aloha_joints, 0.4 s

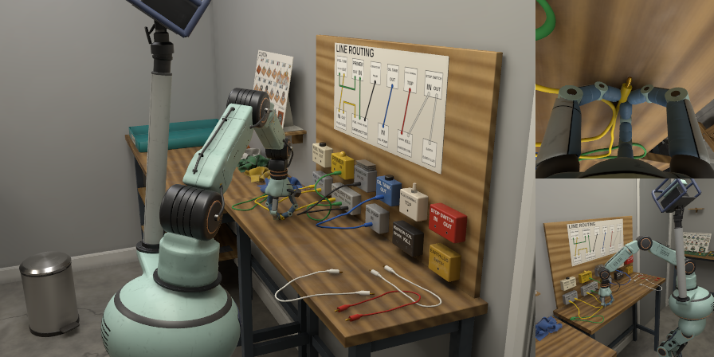R joints -49 48 76 -7 51 -118, 378 465 1, 0 0 -100, -99 15 0, 9, tips 0 -14 132, 8 8 130, -9 7 130. Torso joints 280. Base. Camera -285 -1250 714, 33 90 -29, 94 -35 -2
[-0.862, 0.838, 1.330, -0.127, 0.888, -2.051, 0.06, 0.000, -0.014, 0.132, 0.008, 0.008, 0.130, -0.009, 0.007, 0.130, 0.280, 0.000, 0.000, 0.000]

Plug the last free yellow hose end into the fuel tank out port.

[-0.863, 0.816, 1.314, -0.123, 0.925, -2.093, 0.00, 0.000, -0.008, 0.128, 0.005, 0.003, 0.127, -0.004, 0.002, 0.127, 0.280, 0.000, 0.000, 0.000]
